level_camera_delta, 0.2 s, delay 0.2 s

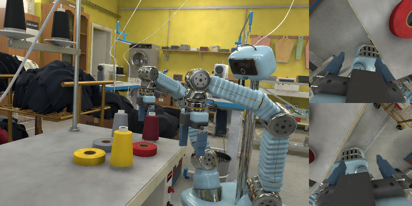R -26 244 1184, 0 100 0, -41 0 91, 94. L 140 245 814, 0 100 0, -41 0 91, 94. Camera 1090, 1 13 99, 100 -7 0

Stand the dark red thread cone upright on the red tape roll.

R501455500500500500500 L501455499
